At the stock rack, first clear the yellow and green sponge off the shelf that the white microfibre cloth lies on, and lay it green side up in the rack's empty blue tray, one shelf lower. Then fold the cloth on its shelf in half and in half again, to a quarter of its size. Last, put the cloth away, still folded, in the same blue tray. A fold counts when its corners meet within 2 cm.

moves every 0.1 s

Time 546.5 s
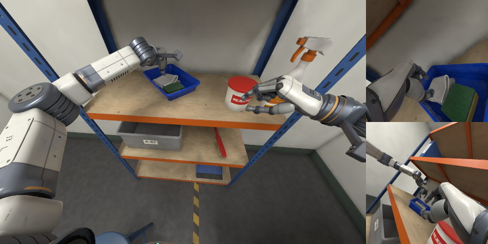C548 R545558318436564543447423535010t515529624i515564625m506543574r490540566l479539559e610533230 L476567396504590544491544411017t515476624i515430625m507457574r490459566l478461559e426546304

hold
hold
L490501502498499500500
L478501503496498500500
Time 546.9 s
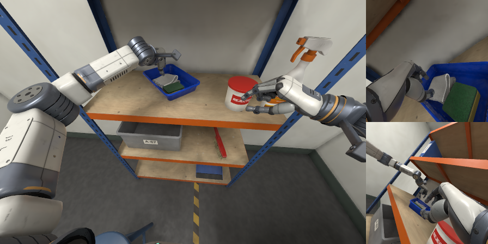C548 R544558318436564543447423535010t515529624i515564625m506543574r490540566l479539559e610533230 L474568396504591542492542410017t515476624i515430625m507457574r490459566l478461559e425546304

L467501504494497500500
L461502505492496500500
L458503505492495500500
L456503506492495501500
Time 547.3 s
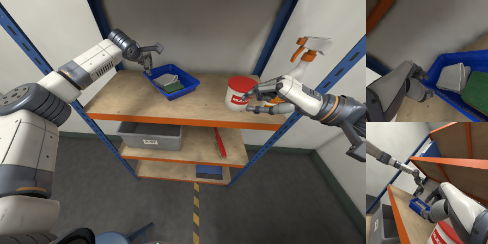C548 R545558318436564543447423535010t515529624i515564625m506543574r490540566l479539559e610533230 L457569398502595532498532405017t515476624i515430625m507457574r490459566l478461559e422545302

L459502505492495501500e498492498
L462502505492495500500
L470502504494497500500
L480501503496498500500
